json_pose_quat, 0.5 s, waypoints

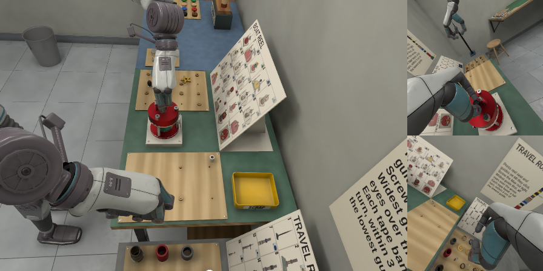R 572 -404 229, 1 0 -100, 100 -1 1, 10, tips 24 37 133, 26 79 135, 9 55 92. L 605 -6 135, 0 0 -100, -9 100 0, 3, tips 22 -42 153, 24 -76 155, 9 -55 79. Base. Camera 643 -603 728, 11 62 -78, 99 -7 8
{"right": {"position": [0.572, -0.404, 0.229], "rotation": [0.003, 0.711, 0.703, 0.002], "gripper": 0.010, "thumb": [0.024, 0.037, 0.133], "index": [0.026, 0.079, 0.135], "middle": [0.009, 0.055, 0.092]}, "left": {"position": [0.605, -0.006, 0.135], "rotation": [0.001, 0.043, -0.999, 0.000], "gripper": 0.003, "thumb": [0.022, -0.042, 0.153], "index": [0.024, -0.076, 0.155], "middle": [0.009, -0.055, 0.079]}, "base": [0.000, 0.000, 0.000]}

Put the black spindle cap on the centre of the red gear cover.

{"right": {"position": [0.572, -0.405, 0.228]}, "left": {"position": [0.605, -0.006, 0.131], "rotation": [-0.003, 0.043, -0.999, -0.002], "thumb": [0.022, -0.041, 0.153], "index": [0.024, -0.077, 0.155]}}
